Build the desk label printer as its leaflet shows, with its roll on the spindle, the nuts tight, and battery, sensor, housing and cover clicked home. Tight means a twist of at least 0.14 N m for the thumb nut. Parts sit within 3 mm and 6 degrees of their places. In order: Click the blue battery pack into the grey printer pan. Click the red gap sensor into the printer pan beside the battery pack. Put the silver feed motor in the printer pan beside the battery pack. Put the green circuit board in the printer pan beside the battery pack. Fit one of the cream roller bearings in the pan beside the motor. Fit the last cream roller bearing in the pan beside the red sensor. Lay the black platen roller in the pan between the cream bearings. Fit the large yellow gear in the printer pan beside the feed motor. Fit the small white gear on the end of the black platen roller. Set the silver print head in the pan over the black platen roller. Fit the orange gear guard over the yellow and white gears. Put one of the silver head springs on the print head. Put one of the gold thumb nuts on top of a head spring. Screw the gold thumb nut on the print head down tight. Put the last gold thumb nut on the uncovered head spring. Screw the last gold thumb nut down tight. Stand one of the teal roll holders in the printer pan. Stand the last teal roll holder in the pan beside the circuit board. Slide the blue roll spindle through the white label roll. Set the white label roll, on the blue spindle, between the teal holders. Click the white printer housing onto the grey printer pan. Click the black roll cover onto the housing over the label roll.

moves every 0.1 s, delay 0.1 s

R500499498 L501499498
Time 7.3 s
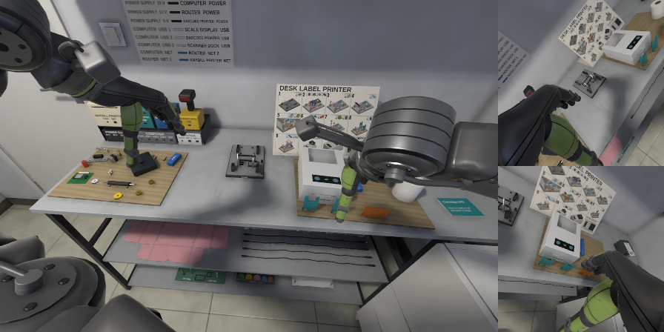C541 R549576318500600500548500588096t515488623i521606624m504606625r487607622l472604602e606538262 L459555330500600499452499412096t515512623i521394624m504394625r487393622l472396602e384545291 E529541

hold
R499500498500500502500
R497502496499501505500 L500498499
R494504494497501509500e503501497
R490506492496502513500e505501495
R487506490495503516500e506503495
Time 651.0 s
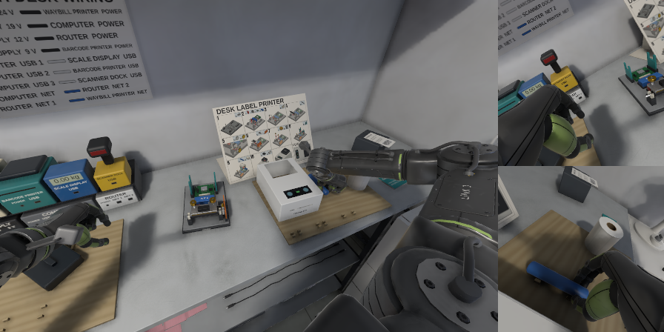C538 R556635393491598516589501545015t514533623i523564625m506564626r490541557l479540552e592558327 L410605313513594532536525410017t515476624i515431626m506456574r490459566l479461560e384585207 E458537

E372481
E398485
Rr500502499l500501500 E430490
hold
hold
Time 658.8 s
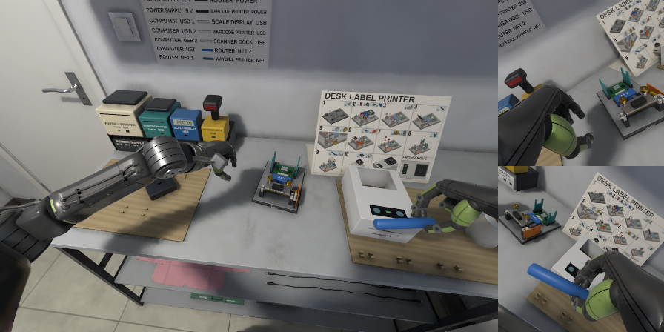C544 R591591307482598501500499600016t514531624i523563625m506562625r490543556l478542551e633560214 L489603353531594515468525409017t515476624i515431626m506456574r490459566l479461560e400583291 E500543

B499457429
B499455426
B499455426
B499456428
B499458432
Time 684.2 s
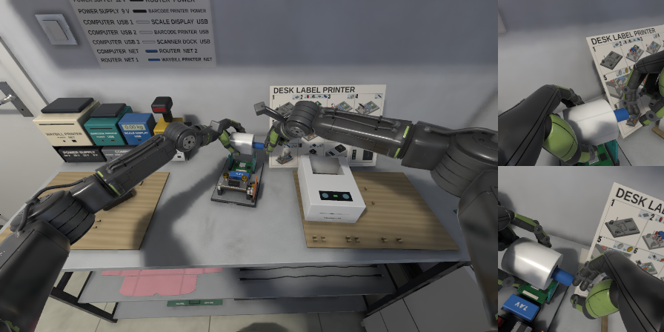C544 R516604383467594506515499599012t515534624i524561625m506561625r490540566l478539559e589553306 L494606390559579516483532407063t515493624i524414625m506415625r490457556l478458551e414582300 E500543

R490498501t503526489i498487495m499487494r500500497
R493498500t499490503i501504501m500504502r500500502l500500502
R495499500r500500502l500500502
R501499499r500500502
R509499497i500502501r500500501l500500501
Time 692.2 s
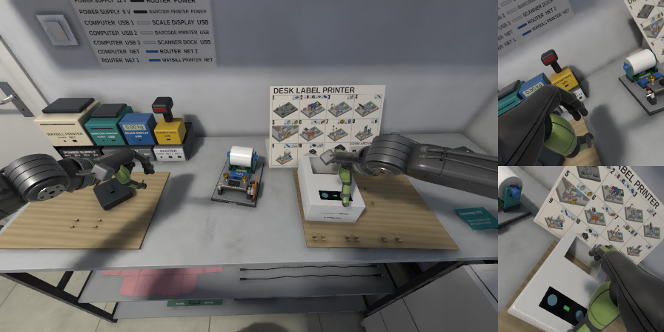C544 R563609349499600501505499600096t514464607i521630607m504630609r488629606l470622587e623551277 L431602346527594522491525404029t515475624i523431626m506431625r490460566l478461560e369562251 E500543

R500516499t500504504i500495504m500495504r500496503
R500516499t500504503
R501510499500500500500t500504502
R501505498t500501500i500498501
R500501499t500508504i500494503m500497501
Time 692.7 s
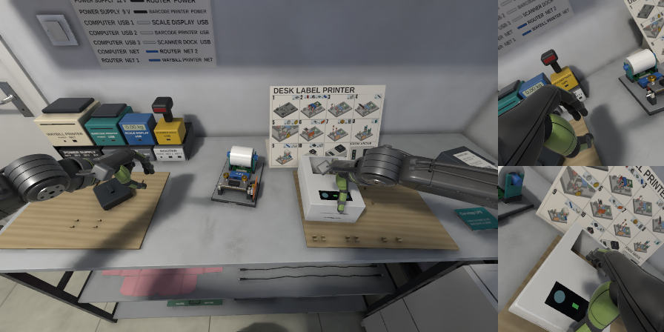C544 R563617349499600500505500600096t515471614i521621615m504622615r487622612l472616593e623554277 L431602346527594522491525404029t515475624i523431626m506431625r490460566l478461560e369562251 E500543

Rt500499500i500499500m500499500
Rt500499500i500502499m500501500
Rt500500501i500498502m500497503r500495504l500495505
Rt500504502i500497503
Rt500505503i500495504m500495504r500495504l500495504
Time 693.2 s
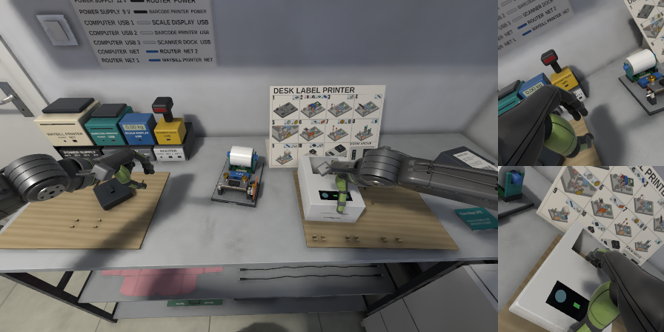C544 R563618349499600500505500600096t515473615i521619616m504620617r487621613l472615594e623554277 L431602346527594522491525404029t515475624i523431626m506431625r490460566l478461560e369562251 E500543

Rt500504502i500495503m500495503r500494503l500491506
Ri500493504m500495503r500494503l500492505
Rt500502501i500498501m500495503r500494503l500494504
Rt500498499m500495503r500496503l500495503
Rm500495503r500501500l500495502
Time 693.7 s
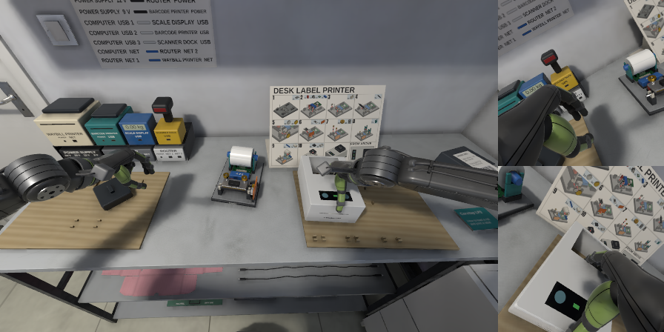C544 R563617349499600501505499600096t515478618i521614620m504612622r488612618l473600604e623554277 L431602346527594522491525404029t515475624i523431626m506431625r490460566l478461560e369562251 E500543

Rm500495502l500497502
Rm500499500
Rt500511504i500493503m500497500r500498501l499508496
Rt500521506i500488504m500494500r500497501
Rt500529507i500484505m500491501r500495501
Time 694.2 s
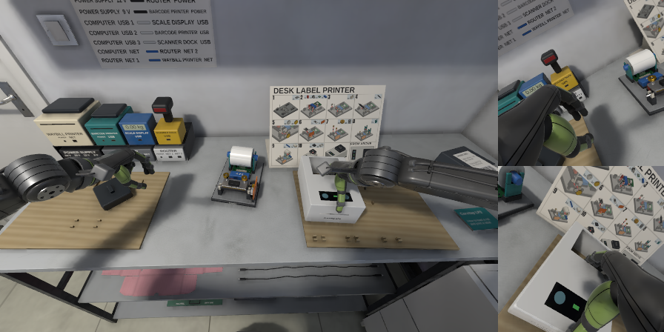C544 R563618349499600500505500600096t515479618i521613620m504608624r488612619l472600604e623554277 L431602346527594522491525404029t515475624i523431626m506431625r490460566l478461560e369562251 E500543

Rt500525506i500483505m500489502r500495502
Rt499523505i500482506r500495502
hold
Ri500483505r500495502
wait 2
R500496499
R499490500r500494502
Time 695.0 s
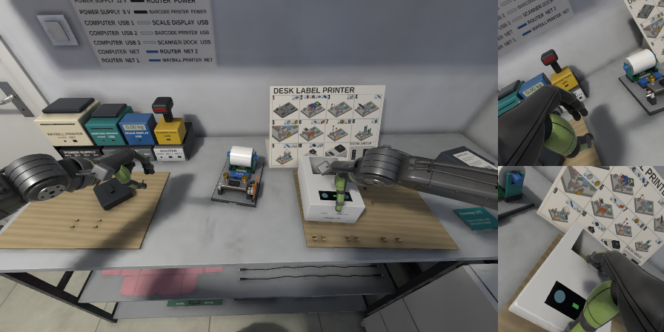C544 R563617349499600500505500600096t515481620i521613620m504608624r487611620l471604602e623554278 L431602346527594522491525404029t515475624i523431626m506431625r490460566l478461560e369562251 E500543

R496479501e498490502
R492469501501501500500t497523504r501494502e497485504
R485460502e494484508
R478456504501501500500e487481515
R470458506501502500500t496521504i500482505m500488501r500493502
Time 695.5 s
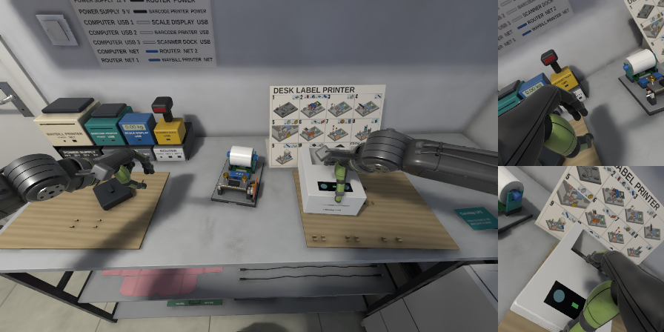C544 R561608350499600500506500600096t517482620i521613620m504609624r488611620l471604602e621548279 L431602345526594522491525404029t515475624i523431626m506431625r490460566l478461560e369562250 E500543

R463462508500502501500
R457470509500502501500
R453478510501502500500
R449485510501502500500e459488531
R448491510501502500500t495521504m501489502r501494502e455490529
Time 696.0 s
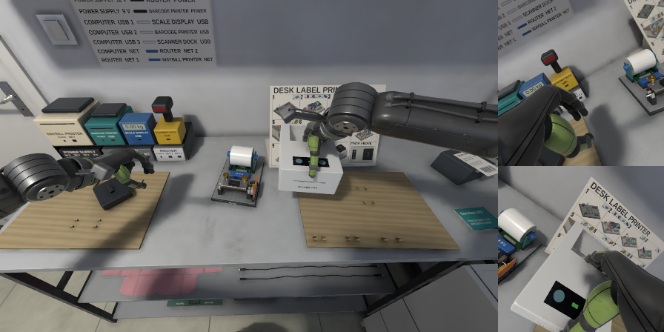C544 R539587355499600500510500600096t516482620i521613620m504608624r487611620l471604602e606539294 L431602345526594522491525404029t515475624i523431626m506431625r490460566l478461560e369562250 E500543

R447497510502502500500e453494526
R448501510502502501500e452499523
R448505510501502501500t495520504m500488502e450502520
R450508510501502501500e449506517
R456513508501502500500e455509512
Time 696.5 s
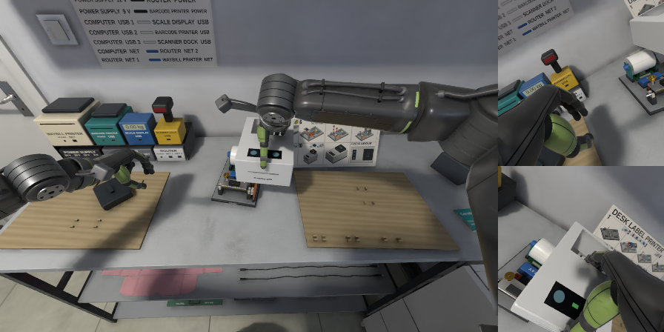C544 R512587360498600501513499599096t515481620i521613620m505609624r488611619l471604602e580537308 L431602345527594522491525404029t515475624i523431626m506431625r490460566l478461560e370562250 E500543

R464517506502502500500e462511508
R476519504502502501500e473511505
R487519502
R495514501
R500509499t497520504i499482505r500493502
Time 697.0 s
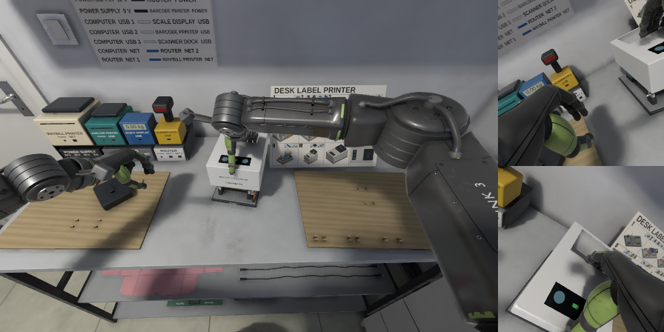C544 R492597364498600502517499599096t514481620i521612620m504608625r488611620l471604602e562542312 L431602345527594522491525404029t515475624i523431626m506431625r490460566l478461560e370562250 E500543

R501503499
hold
R501498499
Rt497519503
hold
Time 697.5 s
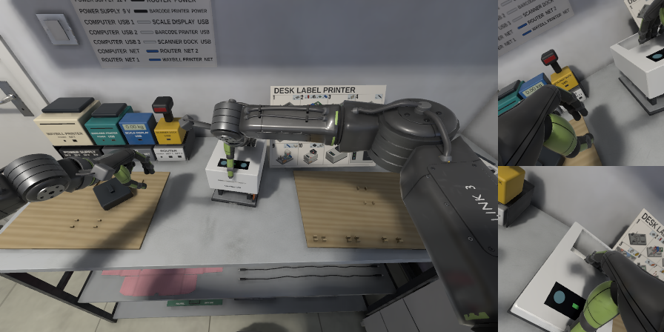C544 R491600364497600502517498599096t514481620i521612620m504608625r488611620l471604602e561544312 L431602345527594522491525404029t515475624i523431626m506431625r490460566l478461560e370562250 E500543

hold
R502498499
hold
Rt497517503
R501498499
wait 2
R501501499
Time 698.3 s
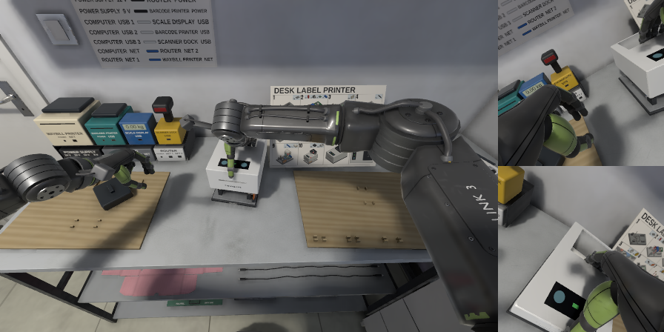C544 R491600365497600502517498599096t515481620i521612620m504608625r488611619l471604602e562544312 L431602345527594522491525404029t515475624i523431626m506431625r490460566l478461560e370562250 E500543

R502504499501500501500
R502507498501500503500
R502510498501500503500
R502512499
R502512499
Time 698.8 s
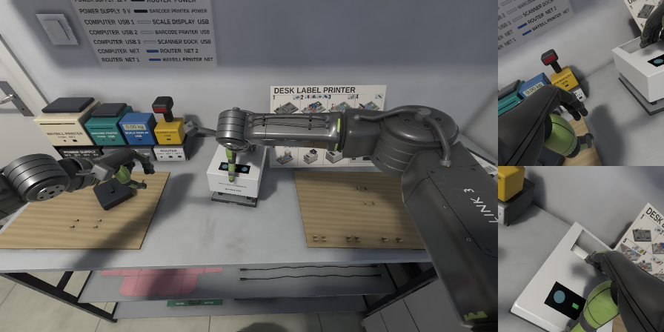C544 R491604364494600503517498599096t515481620i521612620m504608625r488611619l471604602e563547313 L431602345527594522491525404029t515475624i523431626m506431625r490460566l478461560e370562250 E500543

R501512499
R501512499
R501510499i500481506m501487502
R501506499e498501500
hold
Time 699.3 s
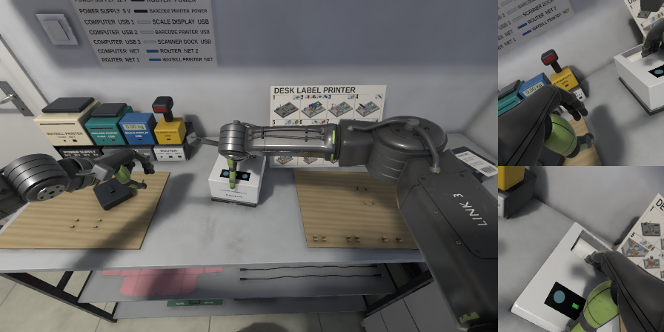C544 R491612365494600503517498599096t515481620i521612620m504608625r488611619l471604602e563551313 L431602345527594522491525404029t515475624i523431626m506431625r490460566l478461560e370562250 E500543

hold
hold
hold
R501499499501500501500
R501501499
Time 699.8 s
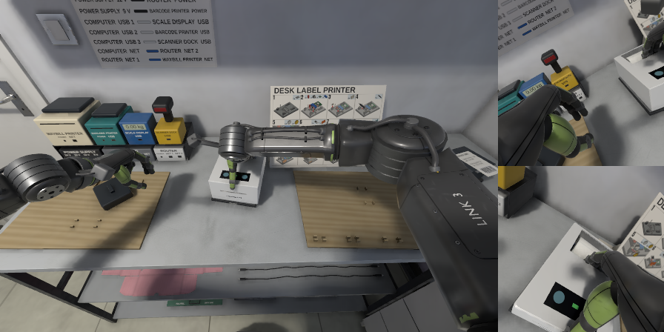C544 R491612365494600503517498599096t515481620i521612621m505608625r488611620l471604602e563551313 L431602345527594522491525404029t515475624i523431626m506431625r490460566l478461560e370562250 E500543

R501503499501500501500
R501503499
R501503499
R500501499
R498500499
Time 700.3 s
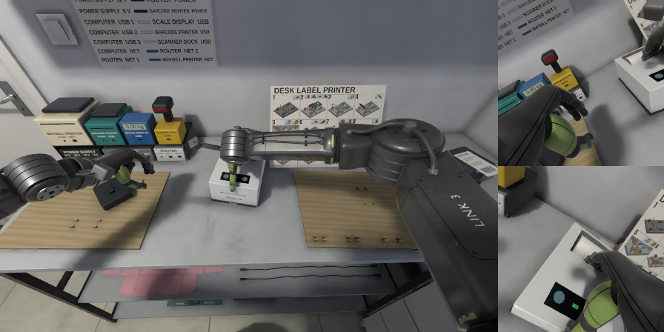C544 R491615365493600504517498599096t515481620i521612621m505608625r488611620l471604602e563552313 L431602345527594522491525404029t515475624i523431626m506431625r490460566l478461560e370562250 E500543

R498499499500500499500t498517504i499480505r500493502
R499499500500500498500
R500499501
R501499501
R502499500500500500500
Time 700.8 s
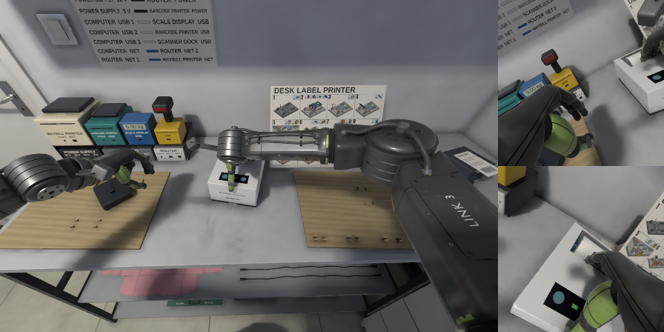C544 R490615365495600503517498598096t515480619i521611621m505607625r487610620l471604602e561553313 L431602345527594522491525404029t515475624i523431626m506431625r490460566l478461560e370562250 E500543

R502500500499500500500t498519504i499483505m501490501
R501501500
R501502499
R501504499
R501506499
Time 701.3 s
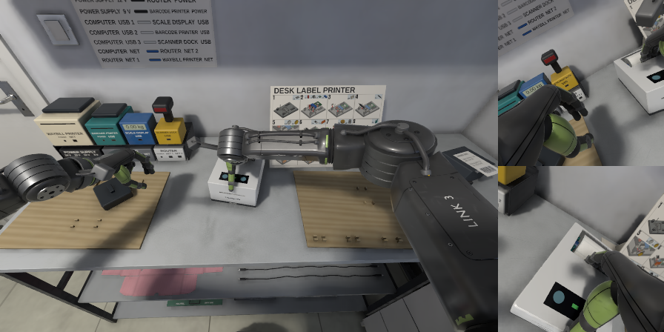C544 R490616366494600502517499599096t516480620i520612621m505607625r487610620l471604602e561553313 L431602345527594522491525404029t515475624i523431626m506431625r490460566l478461560e370562251 E500543

R501498499t497518504i500481505r501494502
hold
R501499500
hold
hold
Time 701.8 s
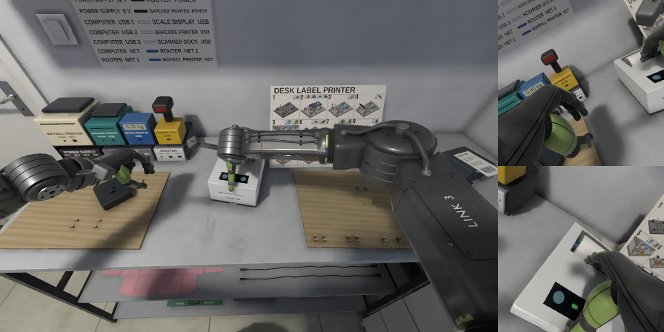C544 R491616366494600502517499599096t516480620i520611621m505607625r488610620l471604602e561553313 L431602345527594522491525404029t515475624i523431626m506431625r490460566l478461560e370562251 E500543

hold
hold
R501500499500500500500
R501502499
R501504499t496519504m500489501
R501506499
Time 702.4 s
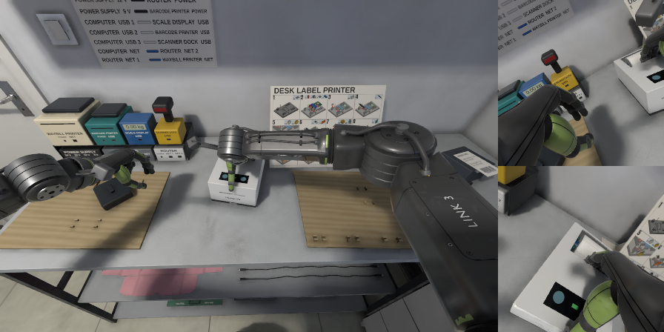C544 R491616366494600502517499599096t516480619i521611621m505607625r488610620l471604602e561554313 L431602345527594522491525404029t515475624i523431626m506431625r490460566l478461560e370562251 E500543

R501507499
R501508499
R501499500
R501498499
hold
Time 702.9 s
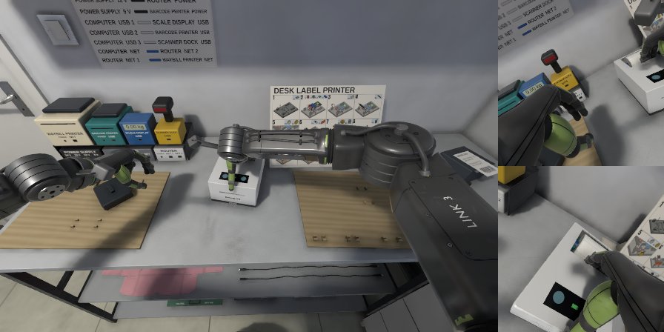C544 R491616366494600501517500599096t515480619i520611621m504607625r488610620l471604602e561554313 L431602346527594522491525404029t515475624i523431626m506431625r490460566l478461560e370562251 E500543

R501499498
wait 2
R501498499
hold
R501498499501500500500
hold
Rt498518504i501483505
R501499499500500500500t498508503i500492503m500495501r500497501 L499497499500501501500
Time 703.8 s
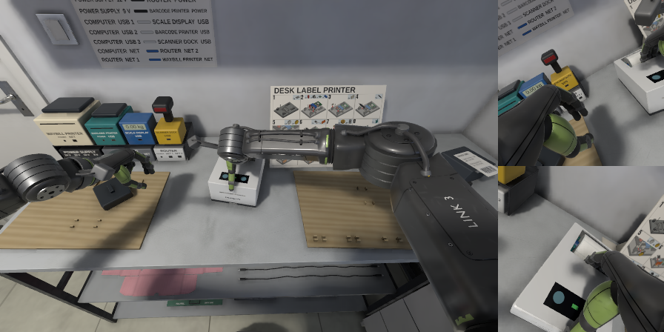C544 R491616366494600501517500599096t515480619i520611621m504607625r488610620l471604602e561554313 L431602345527594522491525404029t515475624i523431626m506431625r490460566l478461560e370562250 E500543

Rt500499500i500501500m500501500r500501500 L497496500499503501500
R501498498501500500500t500498499i500502499m500503499r500503499l500502498 L492493503498505502500t500513500i500488500m500488500
R501496498t500497497i500504497m500504497r500505497l500505497 L486491505497508504500t500525500i500476500m500476500
R501491498t499496496i500506495m500509493r500507495l500509494 L479489507497511505500t500534499i500467499m500466500
R501486499t499498498i500507495m500509493l500508494 L473488509497513506500t500526498i500474498m500474499
